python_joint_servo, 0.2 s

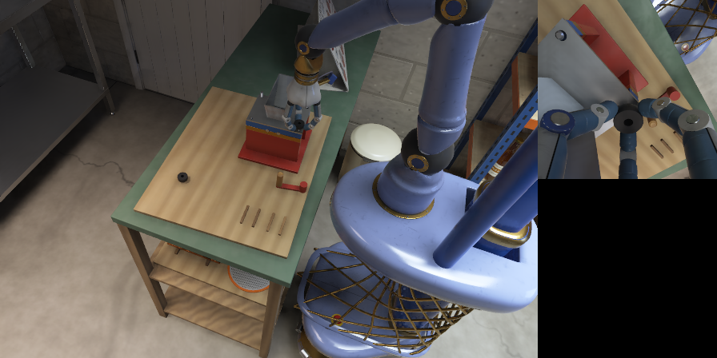R joints 16 6 2 127 0 48 -129, 378 -79 178, -1 1 -100, -42 91 1, 25, tips 0 -20 147, 19 10 148, -17 11 148. Torso joints 530. Base. Camera 216 706 938, 17 -59 -79, -93 -35 6
arm.servo_j([0.277, 0.097, 0.031, 2.220, 0.004, 0.839, -2.249])
arm.gripper.move(0.025)
arm.move_thumb(0.000, -0.020, 0.147)
arm.move_index(0.019, 0.010, 0.148)
arm.move_middle(-0.017, 0.011, 0.148)
torso.move(0.530)
base.move(0.000, 0.000, 0.000)

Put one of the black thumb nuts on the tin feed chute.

arm.servo_j([0.277, 0.105, 0.031, 2.226, 0.004, 0.824, -2.249])
arm.gripper.move(0.011)
arm.move_thumb(0.000, -0.019, 0.146)
arm.move_index(0.013, 0.009, 0.145)
arm.move_middle(-0.016, 0.008, 0.145)
